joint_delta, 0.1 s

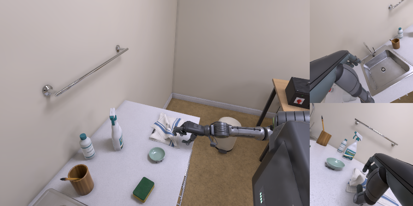R joints -25 45 130 10 -26 40, 464 -422 51, 59 13 -80, 81 0 59, 28, tips 20 24 128, 19 87 129, 7 52 88, -12 49 76, -26 47 69. L joints 22 136 124 119 -54 37, 442 406 512, 0 0 -100, -100 0 0, 114, tips 18 13 147, 25 -124 148, 5 -124 149, -15 -125 145, -33 -123 122. Torso joints 818. Camera 334 266 822, 30 -75 -59, -93 -37 -1

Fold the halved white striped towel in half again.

R521618531538417580501t499500500i500500500m500500500r500500502l501500501 L497502499501503499500
